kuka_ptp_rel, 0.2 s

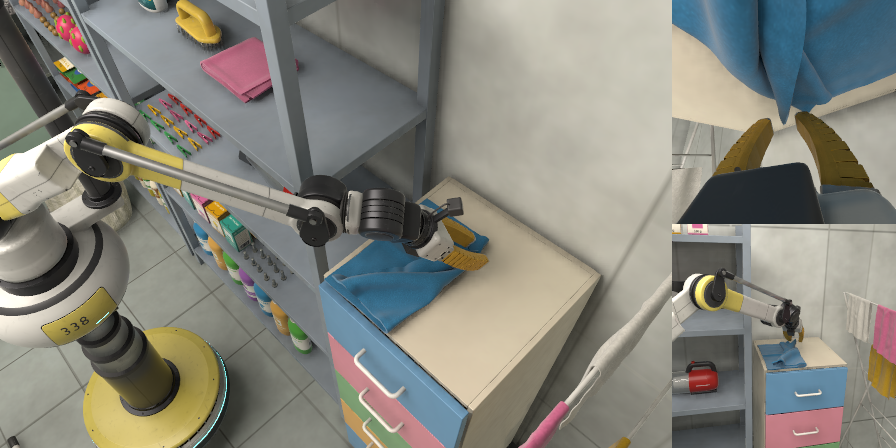R joints -39 62 112 23 50 146, 694 637 1072, 31 64 -71, -90 43 0, 36. Torso joints 215. Camera 1016 84 1927, -51 37 -78, 67 74 -8

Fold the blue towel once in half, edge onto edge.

PTP_REL {A1 0.01, A2 0.32, A3 -0.02, A4 0.01, A5 0.02, A6 0.00}
GRIP(35.1)
